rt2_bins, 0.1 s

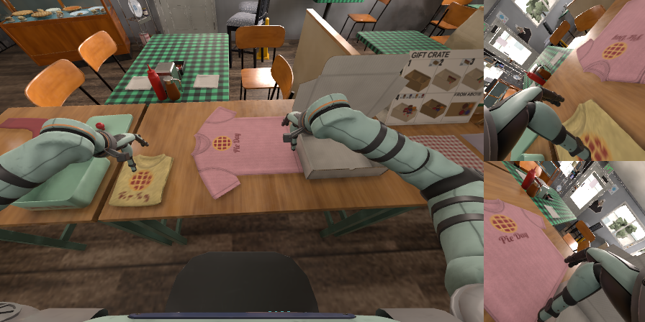R 513 -153 161, 10 -2 -99, 98 14 10, 81, tips 13 -10 103, 18 89 104, 3 90 105. L 454 329 127, 0 0 -100, -100 0 0, 81, tips 13 10 103, 18 -89 104, 3 -90 105. Base. Head 0 47. Camera 144 1 543, 57 0 -82, 0 -100 0

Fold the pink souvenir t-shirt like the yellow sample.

0 126 124 125 129 132 123 0 128 128 128 128 128 128 128 128 128 128 128 128 128 128 128 0 128 128 128 128 128 128 128 128 128 128 128 128 128 128
